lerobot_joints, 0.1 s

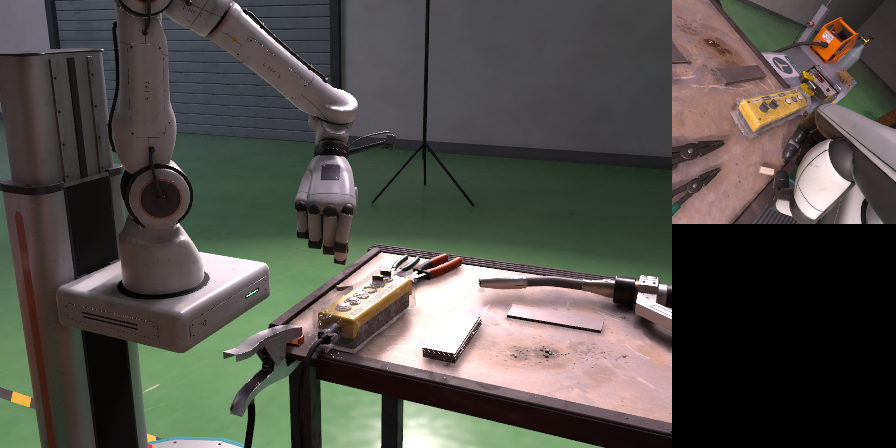R joints -47 -5 135 -59 85 108, 363 142 56, 0 1 -100, 38 -93 -1, 8, tips 24 45 154, 25 88 157, 9 61 105, -14 57 93, -30 56 85. Torso joints 405. Camera 898 -951 486, -43 86 -28, 90 44 -1
{"j1.pos": -47.5, "j2.pos": -5.4, "j3.pos": 135.2, "j4.pos": -59.2, "j5.pos": 84.6, "j6.pos": 108.3, "grip.pos": 6, "thumb_x.pos": 24.3, "thumb_y.pos": 45.3, "thumb_z.pos": 154.4, "index_x.pos": 25.1, "index_y.pos": 88.1, "index_z.pos": 157.0, "middle_x.pos": 8.6, "middle_y.pos": 61.1, "middle_z.pos": 105.4, "ring_x.pos": -13.7, "ring_y.pos": 57.3, "ring_z.pos": 93.4, "little_x.pos": -30.5, "little_y.pos": 55.7, "little_z.pos": 84.8, "t1.pos": 405.0}

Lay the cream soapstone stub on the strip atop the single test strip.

{"j1.pos": -46.8, "j2.pos": -3.3, "j3.pos": 135.6, "j4.pos": -58.9, "j5.pos": 81.9, "j6.pos": 110.4, "grip.pos": 6, "thumb_x.pos": 24.2, "thumb_y.pos": 45.1, "thumb_z.pos": 153.9, "index_x.pos": 25.1, "index_y.pos": 87.8, "index_z.pos": 156.9, "middle_x.pos": 8.6, "middle_y.pos": 61.4, "middle_z.pos": 105.8, "ring_x.pos": -13.8, "ring_y.pos": 57.3, "ring_z.pos": 93.5, "little_x.pos": -29.7, "little_y.pos": 55.6, "little_z.pos": 84.4, "t1.pos": 404.9}
